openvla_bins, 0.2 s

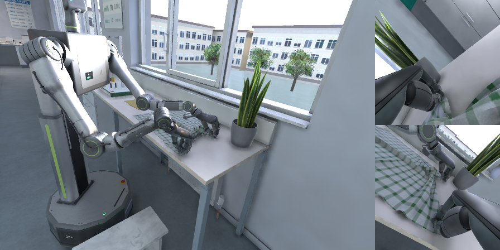R -40 131 954, -4 90 44, 79 -23 56, 0, tips 17 53 146, 25 60 150, 7 58 148, -15 57 144, -33 60 130. L 169 66 1146, 36 90 23, -75 14 64, 0, tips 19 -57 146, 27 -64 150, 6 -58 149, -15 -57 145, -33 -60 130. Camera 1380, 9 -91 -41

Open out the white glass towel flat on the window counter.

128 128 128 128 128 128 0 128 128 128 128 128 128 128 128 128 128 128 128 128 128 128 136 126 134 126 124 128 0 128 128 128 128 128 128 128 128 128 128 128 128 128 128 128
